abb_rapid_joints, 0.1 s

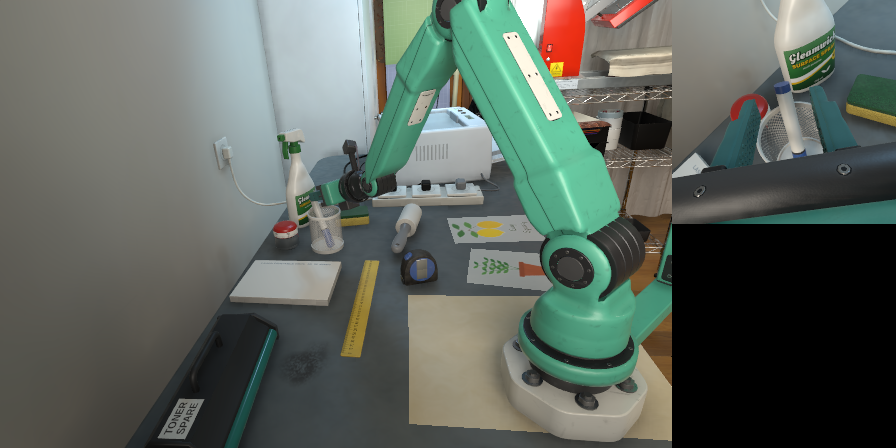R joints 0 29 120 -39 0, 594 -5 147, 94 -1 -35, -1 -100 -1, 44. Camera -189 483 490, 76 -50 -42, -58 -81 -9
MoveAbsJ [0.4,29.2,120.1,-38.7,0.3], vmax, fine, tool0;
g_MoveTo 44.5;

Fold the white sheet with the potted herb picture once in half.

MoveAbsJ [2.1,19.5,127.2,-30.3,3.0], vmax, fine, tool0;
